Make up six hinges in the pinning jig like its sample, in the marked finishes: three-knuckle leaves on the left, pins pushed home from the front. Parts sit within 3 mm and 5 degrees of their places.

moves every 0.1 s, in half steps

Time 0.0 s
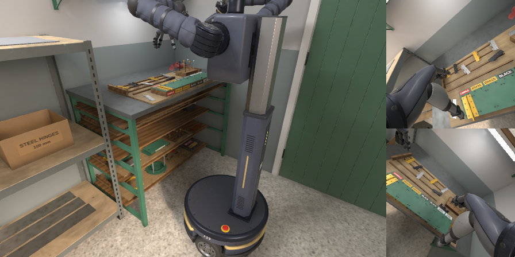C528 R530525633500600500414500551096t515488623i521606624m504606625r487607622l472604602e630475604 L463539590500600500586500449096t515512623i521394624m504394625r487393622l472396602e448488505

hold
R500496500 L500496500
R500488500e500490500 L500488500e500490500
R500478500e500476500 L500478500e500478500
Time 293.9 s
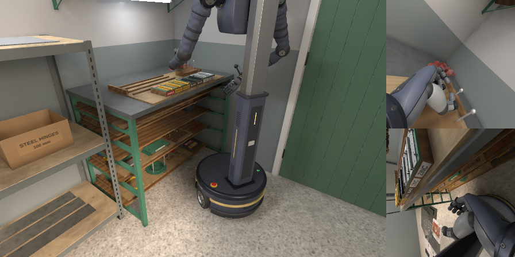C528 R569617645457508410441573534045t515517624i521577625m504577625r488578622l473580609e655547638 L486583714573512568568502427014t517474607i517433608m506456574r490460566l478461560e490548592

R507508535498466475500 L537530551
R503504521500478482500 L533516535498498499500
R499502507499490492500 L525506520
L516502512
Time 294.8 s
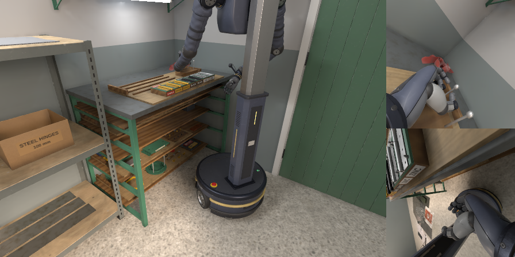C528 R570618648471511405445579526045t515517624i521577625m504577625r488578622l473580609e648546649 L494586722572511568569500427014t517474607i517433608m506456574r490460566l478461560e498546605

hold
L498500499
L497500500
hold
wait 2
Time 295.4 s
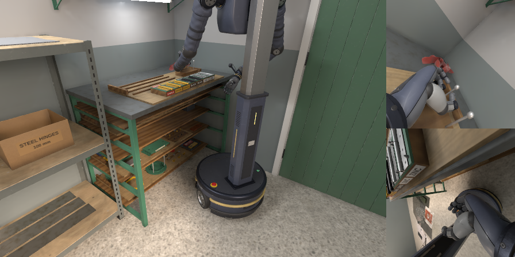C528 R570618648471511405445579526045t515517624i521577625m504577625r488578622l473580609e648546649 L493586722572511568569500427014t517474607i517433608m506456574r490460566l478461560e498546605

L504500495t501495500i501505500
L505500494e495504488
L502500494i501506500
Lt500498500i500506500
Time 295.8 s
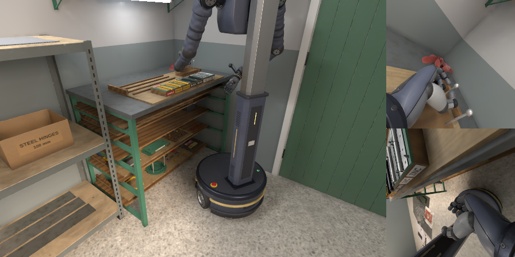C528 R570618648471511405445579526045t515517624i521577625m504577625r488578622l473580609e648546649 L494586721572511568569500427008t518469607i518437608m506456574r490460566l478461560e497547604

Lt500499500i500505500
Lt500498500i501506500
Lt500497500i501506500
Lt500496500i501506500
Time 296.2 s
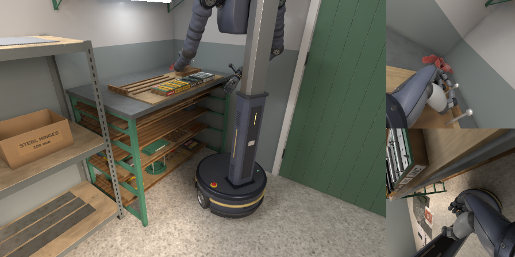C528 R570618648471511405445579526045t515517624i521577625m504577625r488578622l473580609e648546649 L494586721572511568569500427002t518467607i519444609m506456574r490460566l478461560e497547604

Lt500496499i500505499
hold
Lt500497500
Lt500501500
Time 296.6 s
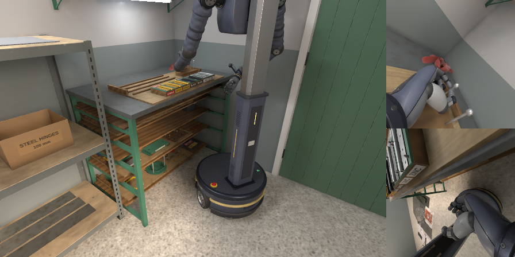C528 R570618648471511405445579526045t515517624i521577625m504577625r488578622l473580609e648546649 L494586721572511568569500427000t518463607i519448608m506456574r490460566l478461560e497547604

Lt500499499i501503498m500500499r500500499l501500499
Lt500498498i501504498m500500497r500500497l501500497
L500496500t500495497i501506497
L500490500t501492496i501507496m500500497r500500497
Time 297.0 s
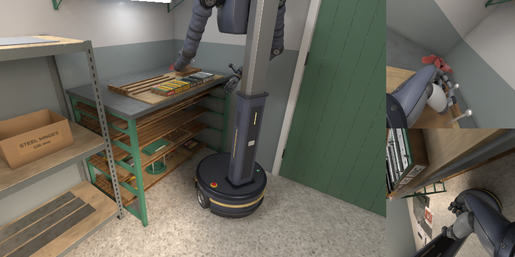C528 R570618648471511405445579526045t515517624i521577625m504577625r488578622l473580609e648546649 L494585721572510568569500427000t517464606i519449608m506456572r490460563l479461557e497547603

L500484500i501507495m500500497r500500497l501499497
L500480500t501490495i502508495m500500497
L498472499m500500497r500500497
L498464499i500508495m500500497r500500497l500500498
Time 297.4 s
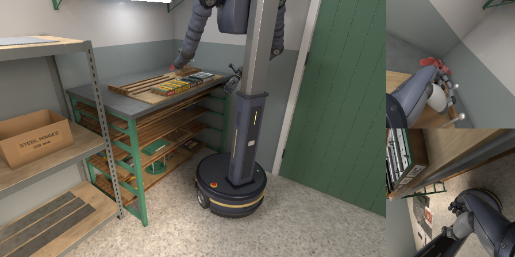C528 R570618648471511405445579526045t515517624i521577625m504577625r488578622l473580609e648546649 L494581721572511568569500427000t517464607i519449608m506456568r490460560l479460555e495548600

L502454494503500503500m500500497l500500498
L505444486506502505500
L515446462512506513500t502491495m500500497r500499498l500499498
L531454429523510525500
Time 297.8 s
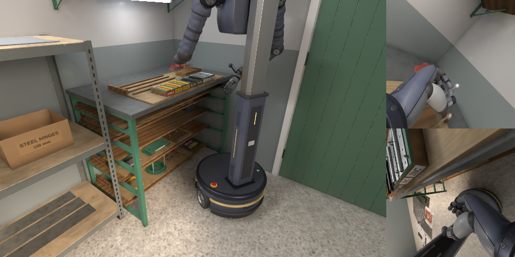C528 R570618648471511405445579526045t515517624i521577625m504577625r488578622l473580609e648546649 L496569715573512567566510426000t518464606i519450608m506456565r490459557l479460552e491549591

L542464407529512534500e522524411
L549472402531514538500m500499499r499499499l500499499e527518412
L553478403528514541500e528512416
L557488404527516542500e526508419
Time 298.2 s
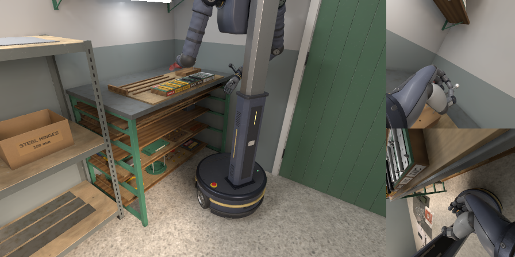C528 R570618648471511405445579526045t515517624i521577625m504577625r488578622l473580609e648546649 L508563693575521563550544426000t518464606i519450608m507455563r490458556l478458551e496553571

L559496405523518544500r500498499
L560502407519518546500
L565510408516518546500
L568518410513520546500e501484429
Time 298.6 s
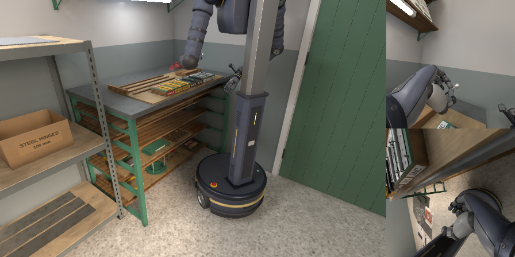C528 R570618648471511405445579526045t515517624i521577625m504577625r488578622l473580609e648546649 L521565672572539557521566428000t518464606i519450608m507455563r490457556l478458551e500552554

L568526413507522546500e486476434
L567534418503522548500e478472441
L564542421498522548500
L564548423495524549500
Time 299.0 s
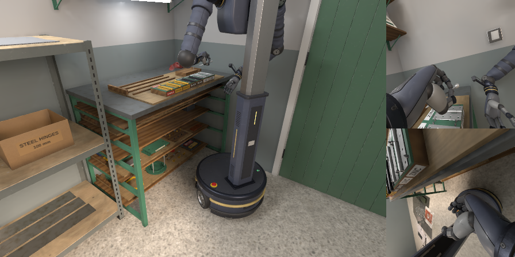C528 R570618648471511405445579526045t515517624i521577625m504577625r488578622l473580609e648546649 L536574654561564546484567428000t518464606i519450608m507455563r490457556l478458551e495546540

L558548431490522547500
L549546442487520542500e432468499
L540544448487518536500e454480504
L538550451484518536500e503500497
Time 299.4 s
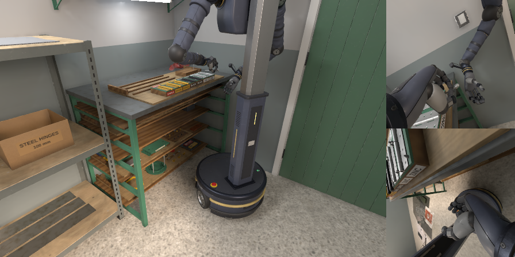C528 R570618648471511405445579526045t515517624i521577625m504577625r488578622l473580609e648546649 L546585640544584531454551427000t518464607i519450608m507455563r490457556l478458551e484540538

L537556452481520540500e542518492
L519556469485514529500
L497550495492506515500
L488534508
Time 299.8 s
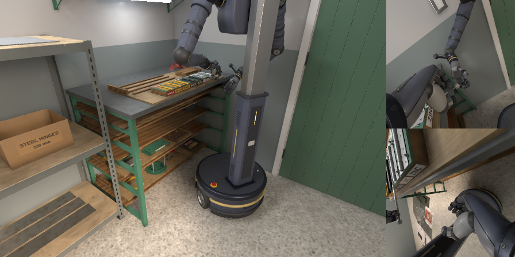C528 R570618648471511405445579526045t515517624i521577625m504577625r488578622l473580609e649546649 L548597635530593520440535428000t518464607i519450608m507455563r490457556l478458551e489543538

R499500502
L497502500
hold
hold
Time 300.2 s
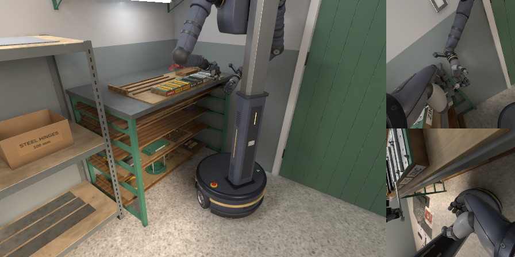C528 R570618648471511405445579526045t515517624i521577625m504577625r488578622l473580609e649546649 L548598635530593520440535428000t518464607i519450608m507455563r490457556l478458551e488543539

hold
L499500502
L500500503
hold
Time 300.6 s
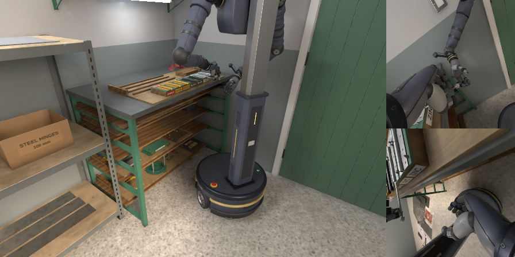C528 R570618648471511405445579526045t515517624i521577625m504577625r488578622l473580609e649546649 L548598636530593520440535428000t518464607i519450608m507455563r490457556l478458551e489543539

L503500500
hold
hold
L497500500500502500500
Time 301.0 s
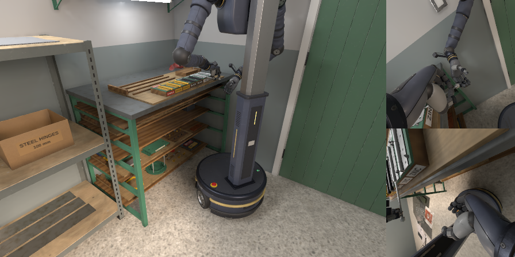C528 R570618648471511405445579526045t515517624i521577625m504577625r488578622l473580609e649546649 L548598636530593520440535428000t518464607i519450608m507455563r490457556l478458551e489543539

L496500502500504500500
hold
L499500502500502500500
hold
